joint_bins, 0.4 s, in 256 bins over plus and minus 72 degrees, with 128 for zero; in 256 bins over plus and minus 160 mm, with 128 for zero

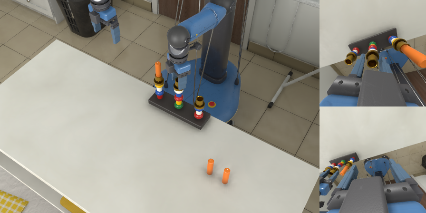R joints -21 48 66 0 -114 21, 638 2 326, 0 0 -100, 0 -100 0, 94. L joints 8 20 87 0 -108 -30, 549 277 179, -1 0 -100, -39 -92 0, 45. Torso joints 786. Camera 1276 889 1217, -44 -44 -78, -67 74 -4

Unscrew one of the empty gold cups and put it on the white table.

128 128 128 128 128 128 255 128 128 128 128 128 128 108 128
